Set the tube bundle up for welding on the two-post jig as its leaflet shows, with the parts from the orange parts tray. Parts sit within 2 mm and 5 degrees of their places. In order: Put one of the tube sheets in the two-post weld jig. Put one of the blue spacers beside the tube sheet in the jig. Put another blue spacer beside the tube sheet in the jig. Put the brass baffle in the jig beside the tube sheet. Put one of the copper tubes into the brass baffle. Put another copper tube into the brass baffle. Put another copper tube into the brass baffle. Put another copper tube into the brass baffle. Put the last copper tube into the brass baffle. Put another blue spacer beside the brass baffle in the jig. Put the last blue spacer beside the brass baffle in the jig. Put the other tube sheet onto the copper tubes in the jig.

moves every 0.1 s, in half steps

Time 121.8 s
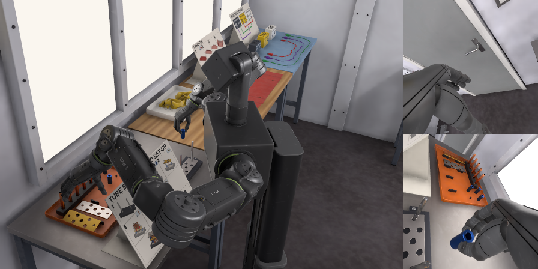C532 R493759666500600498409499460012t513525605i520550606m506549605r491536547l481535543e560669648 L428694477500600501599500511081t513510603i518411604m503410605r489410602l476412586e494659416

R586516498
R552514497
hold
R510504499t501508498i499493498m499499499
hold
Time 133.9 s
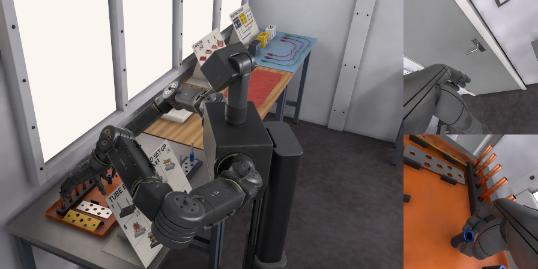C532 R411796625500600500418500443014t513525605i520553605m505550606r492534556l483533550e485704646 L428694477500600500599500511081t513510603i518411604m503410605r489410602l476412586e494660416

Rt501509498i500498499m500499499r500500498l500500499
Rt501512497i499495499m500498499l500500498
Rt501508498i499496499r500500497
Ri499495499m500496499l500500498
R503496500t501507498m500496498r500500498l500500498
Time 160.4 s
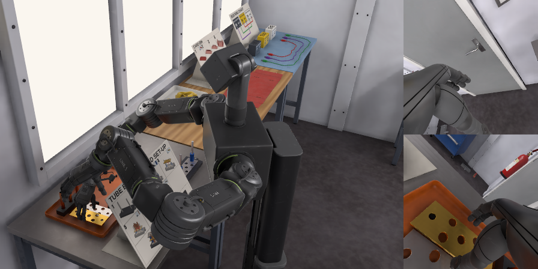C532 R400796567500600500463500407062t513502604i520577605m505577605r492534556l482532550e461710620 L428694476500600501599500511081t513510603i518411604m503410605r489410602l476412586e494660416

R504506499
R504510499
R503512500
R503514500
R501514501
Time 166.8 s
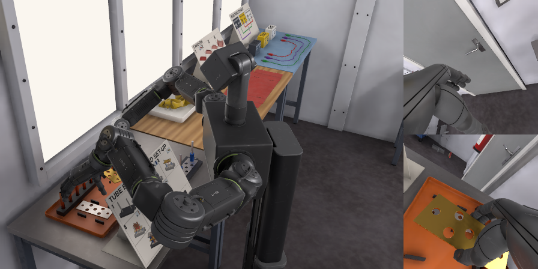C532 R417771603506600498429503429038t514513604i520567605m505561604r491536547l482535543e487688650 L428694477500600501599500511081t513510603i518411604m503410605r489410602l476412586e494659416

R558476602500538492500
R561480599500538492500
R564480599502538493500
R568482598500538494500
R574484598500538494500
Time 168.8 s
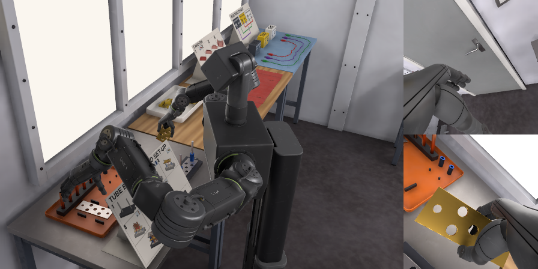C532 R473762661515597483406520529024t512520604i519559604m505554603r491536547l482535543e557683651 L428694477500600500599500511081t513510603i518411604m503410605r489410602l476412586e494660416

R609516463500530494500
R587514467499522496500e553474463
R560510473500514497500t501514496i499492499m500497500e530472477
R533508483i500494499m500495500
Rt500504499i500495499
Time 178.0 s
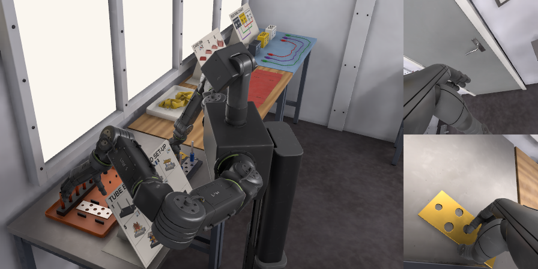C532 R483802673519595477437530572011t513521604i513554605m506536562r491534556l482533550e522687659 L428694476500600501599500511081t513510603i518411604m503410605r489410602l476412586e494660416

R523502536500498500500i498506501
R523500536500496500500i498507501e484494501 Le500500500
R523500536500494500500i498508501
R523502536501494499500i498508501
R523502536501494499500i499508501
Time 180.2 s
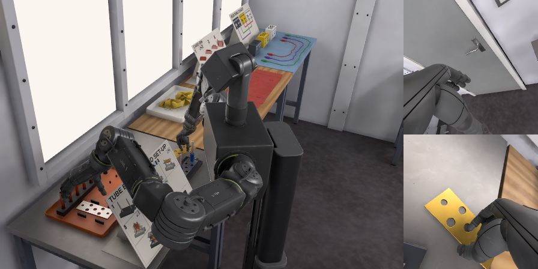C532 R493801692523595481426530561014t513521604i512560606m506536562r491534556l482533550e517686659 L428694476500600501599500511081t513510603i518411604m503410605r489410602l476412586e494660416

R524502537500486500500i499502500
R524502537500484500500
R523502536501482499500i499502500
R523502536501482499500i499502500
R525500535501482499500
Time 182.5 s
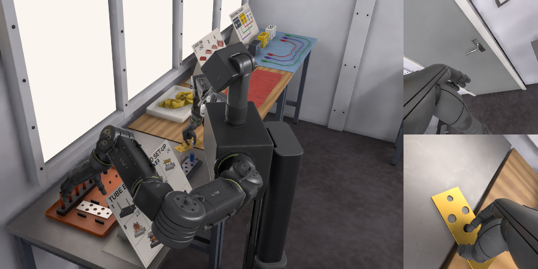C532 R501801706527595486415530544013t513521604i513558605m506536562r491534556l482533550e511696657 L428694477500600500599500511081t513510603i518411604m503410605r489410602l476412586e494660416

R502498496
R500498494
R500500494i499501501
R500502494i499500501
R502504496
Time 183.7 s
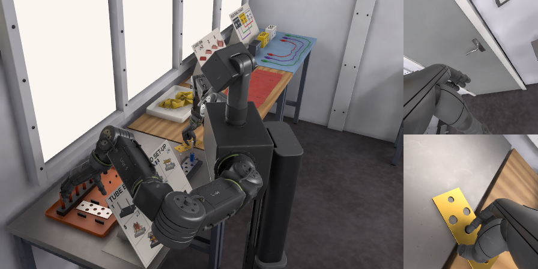C532 R501802706526595486415530544012t513521604i512556605m506536562r491534556l482533550e511696657 L428694476500600501599500511081t513510603i518411604m503410605r489410602l476412586e494660416

R507500496
R512498492i501503500
R519498491
R526500487
R534498484i499500500
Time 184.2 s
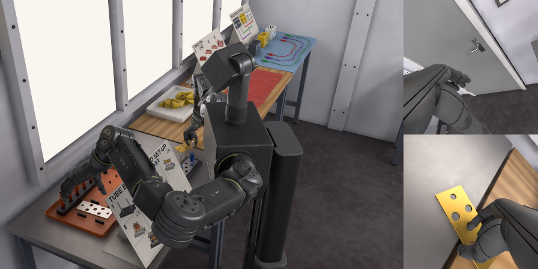C532 R503802704527595486415530544014t513521604i513561606m506536562r491534556l482533550e512694658 L428694477500600500599500511081t513510603i518411604m503410605r489410602l476412586e494660416

R542498480
R546498479i500497500
R547498477i500496499
R547498477i500495499
R547498477
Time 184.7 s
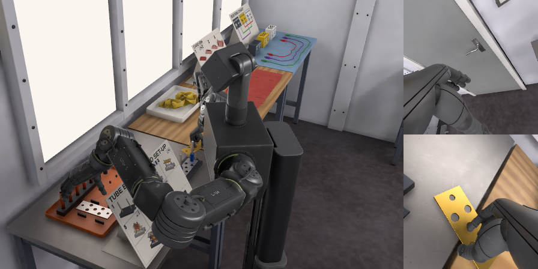C532 R511802701527595486415530544014t513521604i513559605m506536562r491534556l482533550e515692658 L428694477500600500599500511081t513510603i518411604m503410605r489410602l476412586e494660416

R547498477i500496499
R549498476i500496500
R549500476
R549500476
R547500477
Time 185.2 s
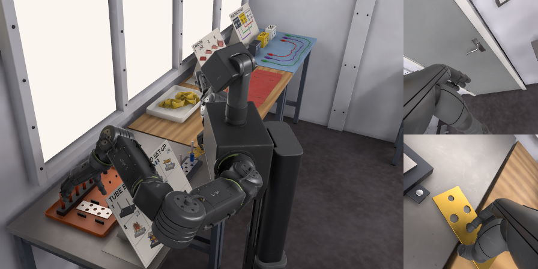C532 R521801696527595486415530544013t513521604i512557606m506536562r491534556l482533550e516690658 L428694477500600500599500511081t513510603i518411604m503410605r489410602l476412586e494660416

R550500477
R547500477
R549500476i500499499
R549500476
R549498476
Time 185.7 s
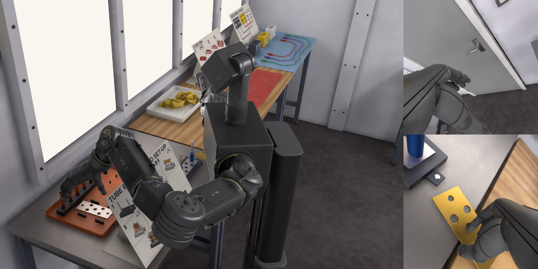C532 R530802692527595486415530544013t513521604i512557605m506536562r491534556l482533550e516690658 L428694477500600500599500511081t513510603i518411604m503410605r489410602l476412586e494660416

R549498476
R547498477
R547498474i501499500
R547498474e504512499
R549498476
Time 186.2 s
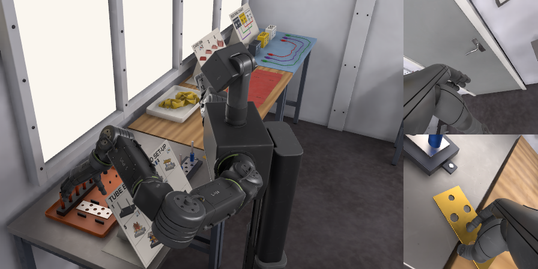C532 R539801687526595486415530544013t513521604i513557605m506536562r491534556l482533550e517692658 L428694477500600500599500511081t513510603i518411604m503410605r489410602l476412586e494660416

R547500477i500499500
R542500480e510512499
R536500483
R530500485
R522500488
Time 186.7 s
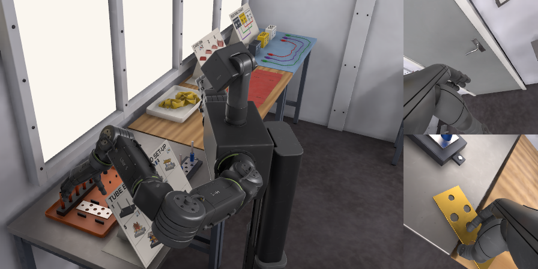C532 R545801684527595486415530544013t513521604i513558605m506536562r491534556l482533550e518694658 L428694477500600500599500511081t513510603i518411604m503410605r489410602l476412586e494659416

Ri500499500
R509500495
hold
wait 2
R506500497i499500500
R507500496
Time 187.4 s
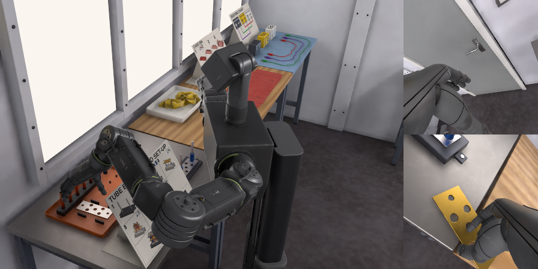C532 R547801683527595486415530544013t513521604i513557605m506536562r491534556l482533550e518695658 L428694477500600500599500511081t513510603i518411604m503410605r489410602l476412586e494659416

R513500493
R519500491
R523500489
R524500488
R524500488
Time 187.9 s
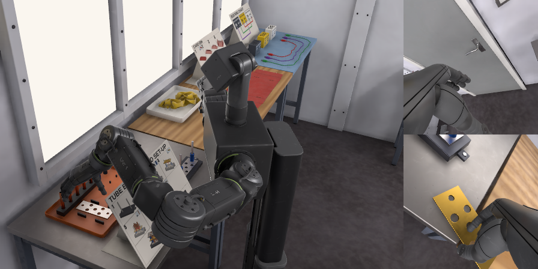C532 R550801682527595486415530544013t513521604i512558605m506536562r491534556l482533550e519696658 L428694477500600500599500511081t513510603i518411604m503410605r489410602l476412586e494659416

R524500488
R524500488i501498500
R521500491
R517500492
R516500493
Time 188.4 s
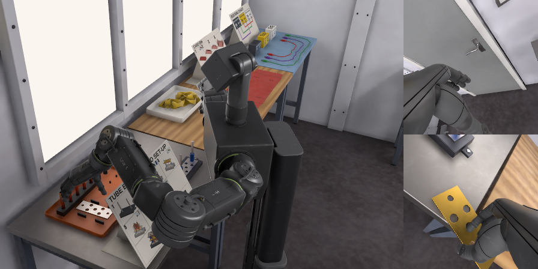C532 R553801680527595486415530544013t513521604i513558605m506536562r491534556l482533550e520698658 L428694477500600500599500511081t513510603i518411604m503410605r489410602l476412586e494659416

hold
R509500495
hold
hold
hold
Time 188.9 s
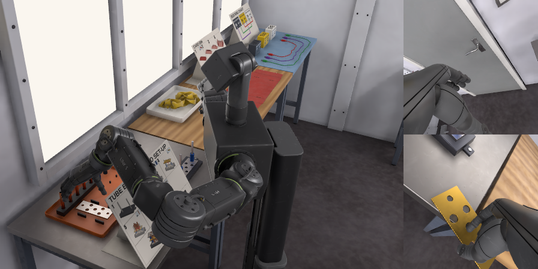C532 R555801679527595486415530544013t513521604i513558605m506536562r491534556l482533550e520698657 L428694477500600500599500511081t513510603i518411604m503410605r489410602l476412586e494659416

hold
R501496499i499499500
R501494499
R501488499
R500482500
R500474500i500499500
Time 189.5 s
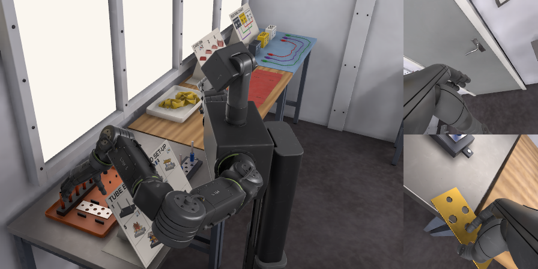C532 R555800679527595486415530544013t513521604i512557605m506536562r491534556l482533550e520697658 L428694477500600500599500511081t513510603i518411604m503410605r489410602l476412586e494659416

R500466500
R501458499i500501500
R501454499
R503458497
R503468497
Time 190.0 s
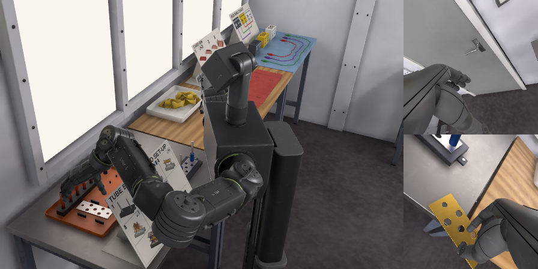C532 R555792679527595486415530544013t513521604i512558606m506536562r491534556l482533550e519690659 L428694477500600500599500511081t513510603i518411604m503410605r489410602l476412586e494659416

R503480497
hold
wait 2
R503498500
hold
B498500500
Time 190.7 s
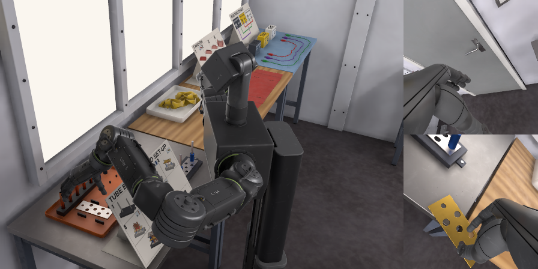C532 R555790679527595486415530544013t513521604i512558606m506536562r491534556l482533550e518688659 L428694477500600500599500511081t513510603i518411604m503410605r489410602l476412586e494659416

B491500500
B482500500
B471500500
B462500500
B453500500
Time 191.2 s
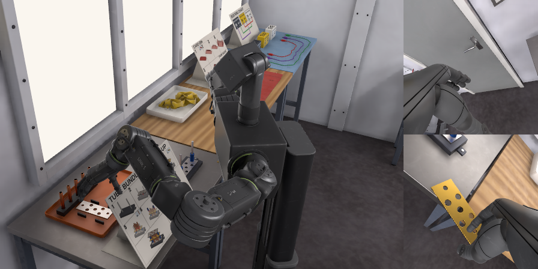C532 R565790681527595486415530544013t513521604i512558606m506536562r491534556l482533550e530689660 L439694478500600500599500511081t513510603i518411604m503410605r489410602l476412586e506659417

B446500500
B440500500
B436500500
B432500500
B430500500
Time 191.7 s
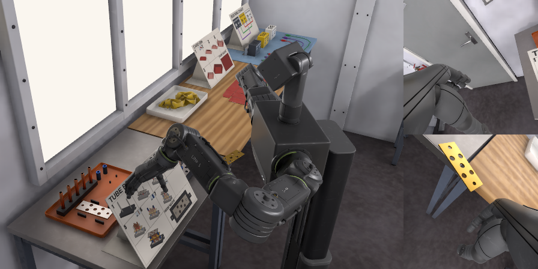C532 R601790685527595486415530544013t513521604i512558606m506536562r491534556l482533550e561688664 L474694482500600500599500511081t513510603i518411604m503410605r489410602l476412586e536659421

B429500500
B431500500
B433500500
B437500500
B442500500
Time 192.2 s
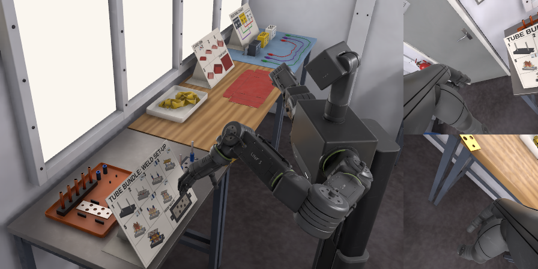C532 R636790689527595486415530544013t513521604i512558606m506536562r491534556l482533550e596688668 L509694486500600500599500511081t513510603i518411604m503410605r489410602l476412586e571659425

B449500500
B457500500
B466500500
B475500500
R494498497 B485500500
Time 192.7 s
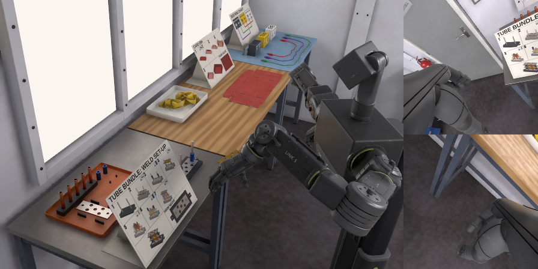C532 R655790691526595486415530544013t513521604i512558606m506536562r491534556l482533550e617688670 L528694488500600500599500511081t513510603i518411604m503410605r489410602l476412586e592659428

hold
hold
hold
hold
hold
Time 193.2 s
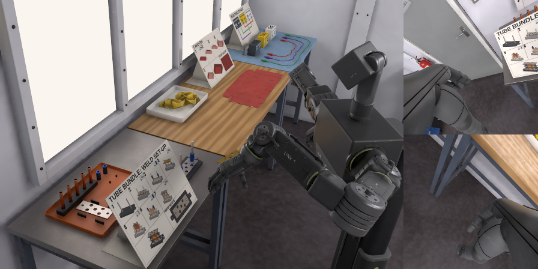C532 R654790691527595486415530544013t513521604i512558606m506536562r491534556l482533550e618688670 L527694488500600500599500511081t513510603i518411604m503410605r489410602l476412586e594659428

hold
hold
Rt500495501i500506501m499500506
Rt500485502i501516502m498507524
Rt500475500i503524500m497529538
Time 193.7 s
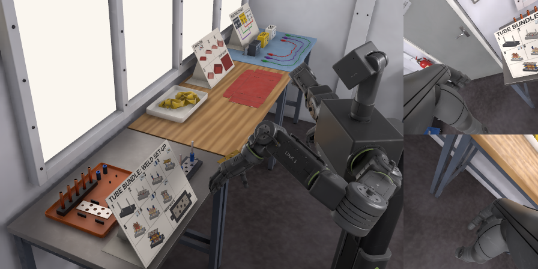C532 R654790691527595486415530544028t513513606i513568607m505538577r491534556l482533550e618688670 L528694488500600500599500511081t513510603i518411604m503410605r489410602l476412586e594659428

Rt500474498i506522498m499548535
Rt500481497i506516497
Ri505509498m503529505
Rm502513500
hold
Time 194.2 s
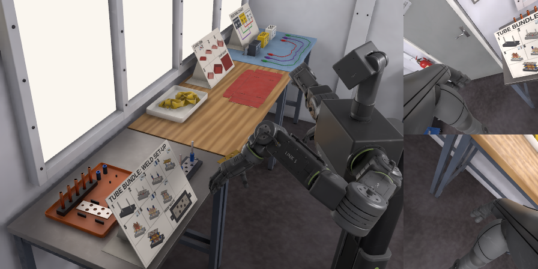C532 R654790691527595486415530544080t513490603i520589604m505588605r491534556l482533550e618688670 L528694488500600500599500511081t513510603i518411604m503410605r489410602l476412586e594659428

hold
R504502493499498499500
R506510480495492494500
R512520461488482487500
R519530438478470480500
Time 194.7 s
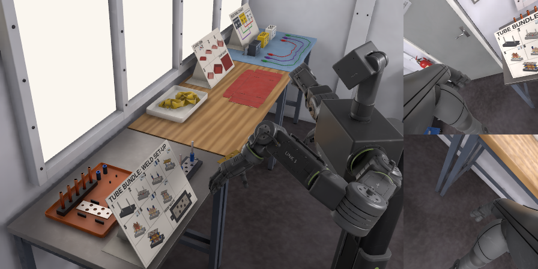C532 R656792688531594484415535538080t513490603i520589604m505590605r491534556l482533550e618688670 L528694488500600500599500511081t513510603i518411604m503410605r489410602l476412586e594659428

R526538420470454471500
R535540406464438465500
R544540401463420461500
R549538404463402461500
R549536421464384462500
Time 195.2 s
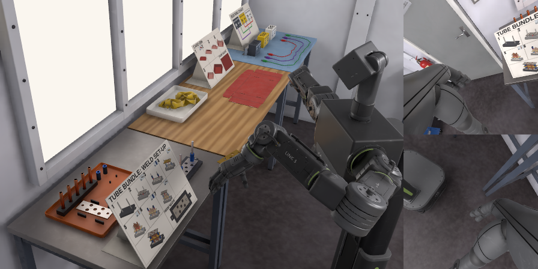C532 R664800669561578487421559485080t513489603i520589604m505590605r491534556l482533550e617691670 L528694488500600500599500511081t513510603i518411604m503410605r489410602l476412586e594659428

R543536446470368468500e501516499
R523540481477352478500
R495544515486340488500
R452552545499332501500
R401556567511328514500
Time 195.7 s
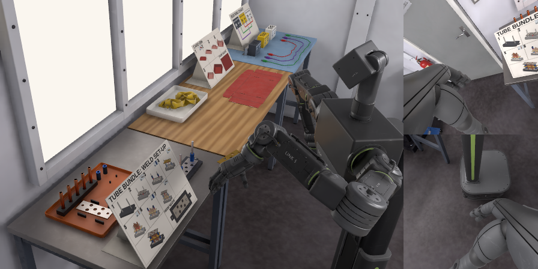C532 R664809670555571544482561423080t513489603i520589604m505590605r491534556l482533550e617694669 L528694488500600500599500511081t513510603i518411604m503410605r489410602l476412586e594659428

R348554575523330530500
R294542571534336545500e508512500
R261526547541346558500
R256512507545360565500e527528497
R273500467543376569500
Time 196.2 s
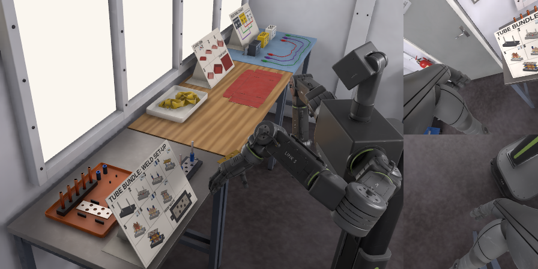C532 R621816681464558573534581452080t513489603i520589604m505590605r491534556l482533550e619698669 L527694488500600500599500511081t513510603i518411604m503410605r489410602l476412586e594660428

R304484441542396570500e551550487
R335466433542414568500
R366452437542432562500e554544485
R395446448538448555500
R423448460533462543500e541528488
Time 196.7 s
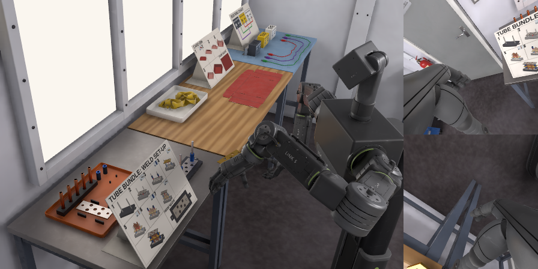C532 R589808669415515550511599491080t513489603i520589604m505590605r491534556l482533550e628706667 L528694488500600500599500511081t513510603i518411604m503410605r489410602l476412586e594659428

R448458472523474533500
R472472482516486520500
R489486491
hold
hold
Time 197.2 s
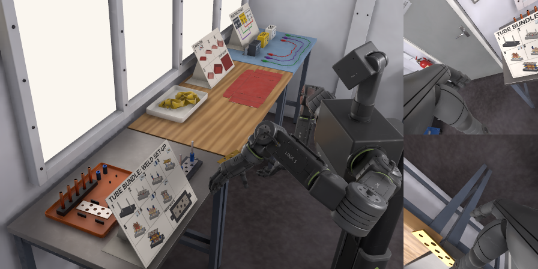C532 R584803666410500543501600500080t513489603i520589604m505590605r491534556l482533550e631709666 L528694488500600500599500511081t513510603i518411604m503410605r489410602l476412586e594659428

hold
R493500504t500506501i500495501m500495500
R483500508t500509501i500493501m500492500
R467502515t500509501i500489501m500488500
R456502517t500508500i500494500m500488500
R447504523t500511500i500491500m500488500
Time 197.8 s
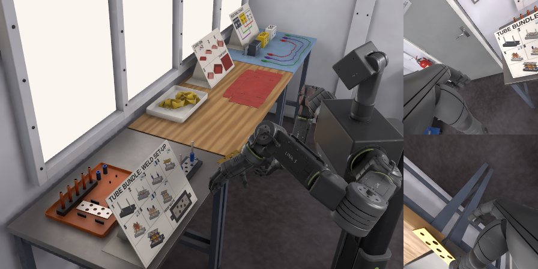C532 R580803668410500543500600500066t513499604i520578606m505578605r491534556l482533550e630709666 L528694488500600500599500511081t513510603i518411604m503410605r489410602l476412586e594660428

R443504524t500507500i500489500m500494500
R444504525t500510500i500489500m500492500
R444504525t500508500i500489500m500493500
R443504524t500512500m500489500
R444504523i500495500m500495500
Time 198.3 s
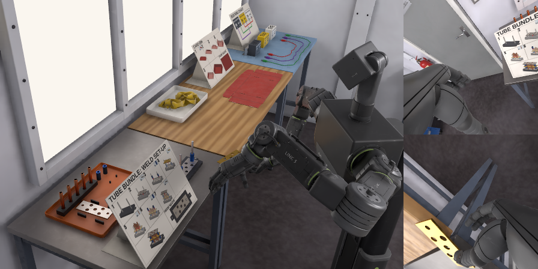C532 R568804673410500543500600500038t513513604i520564606m505565605r491534556l482533550e627711665 L528694488500600500599500511081t513510603i518411604m503410605r489410602l476412586e594659428

R456502520t500503500i500496500m500495500
R469500513i500498500m501500500
Rt500503499i500496499m500497499r500500499l500500499
R494498503t500501500i500499500m500498500
Rt500504500i500497500m500498500
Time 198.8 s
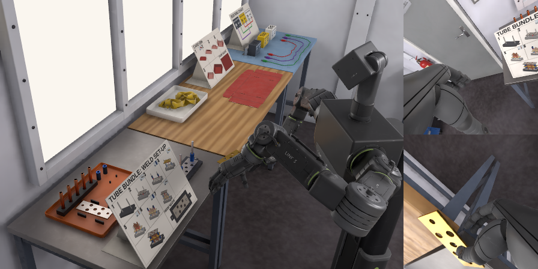C532 R562805676410500543500600500029t513518604i520559605m505560605r491534555l482533550e626713665 L528694488500600500599500511081t513510603i518411604m503410605r489410602l476412586e594659428

Rt501509498i499496499m500496499r500500498l500500498
Rt500500501i500501500m500500501r500500501l500500501
Rt500498500m500501500r500500501l500500501
R500500500t499495501m500502501
R499500501
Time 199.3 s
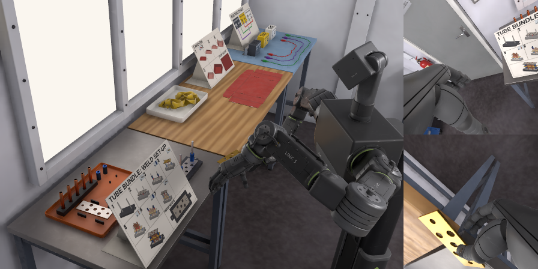C532 R561805676410500543500600500027t513520604i520559605m505559605r491534556l482533550e626713665 L528694488500600500599500511081t513510603i518411604m503410605r489410602l476412586e594659428

R494500503
R491498505
R487498507
R486500508
R486500508
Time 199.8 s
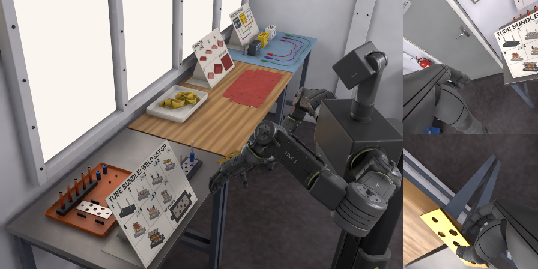C532 R559805678410500543500600500028t513519604i520560605m505560605r491534556l482533550e625714664 L528694488500600500599500511081t513510603i518411604m503410605r489410602l476412586e594659428

R484500507
R487498507
R490500504
hold
hold
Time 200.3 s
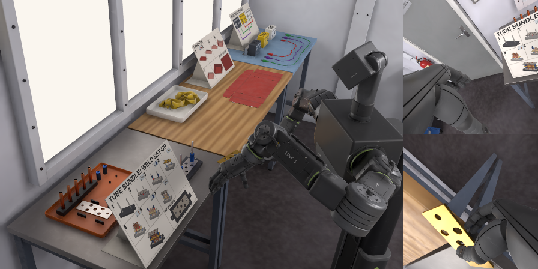C532 R556805679410500543500600500028t513519604i520560605m505560605r491534556l482533550e625715664 L528694488500600500599500511081t513510603i518411604m503410605r489410602l476412586e594659428

hold
hold
Rt500505500i500495500m500494500
hold
Rt500505500i500494500m500494500
Rt500504500i500494500m500494500
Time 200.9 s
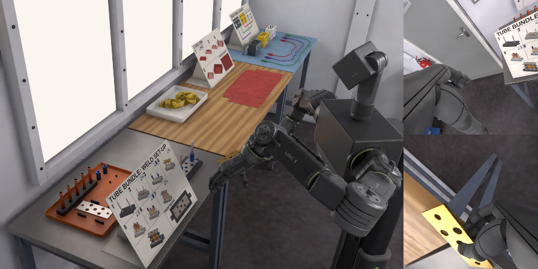C532 R556806679410500543500600500017t513524604i520554606m505553606r491534556l482533550e625715664 L528694488500600500599500511081t513510603i518411604m503410605r489410602l476412586e594659428

Rt500504500i500494500m500494500
Rt500504500i500494500m500494500
Rt500504500i500494500m500494500
Rt500505500i500494500m500494500
Rt500505500i500494500m500495500
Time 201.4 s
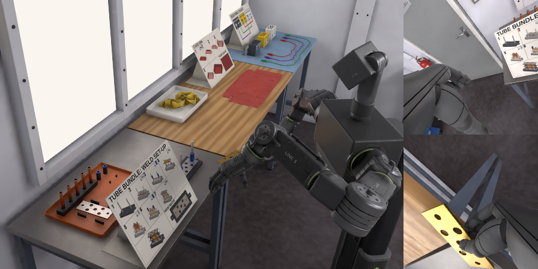C532 R556806679410500543501600500003t513530605i520546606m506545606r491534556l482533550e625715664 L528694488500600500599500511081t513510603i518411604m503410605r489410602l476412586e594659428

Rt500505500m500499499
Rt500501500m500497499
Rt501509497i498494498m499493497r500500499l500500499
Rt502517493i497490496m499489495r500500497l501500498
Rt502523489i496488494m499488493
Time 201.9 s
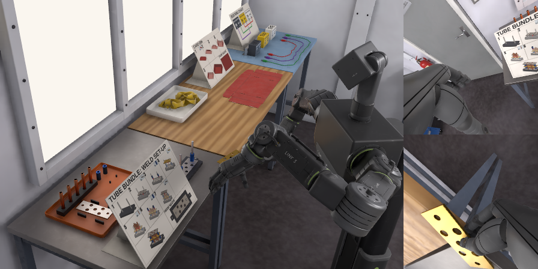C532 R556806679410500543501600500000t513532605i520544606m506543606r491534554l482533549e625715664 L528694488500600500599500511081t513510603i518411604m503410605r489410602l476412586e594659428

Rt502522490l501500498
Rr500500498l501500498
Rr500500498
Rr500500498l500500498
R501494499
R501490499r500500498l500500498
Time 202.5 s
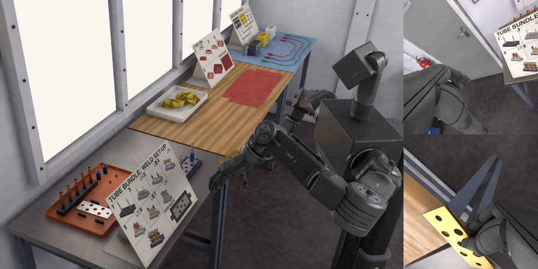C532 R556805679410500543501600500000t511532604i517543605m501543605r492533551l482533546e625715664 L528694488500600500599500511081t513510603i518411604m503410605r489410602l476412586e594659428

R501486499
R501480499
R501476499r500501498l500501499
R501472499
R500472497
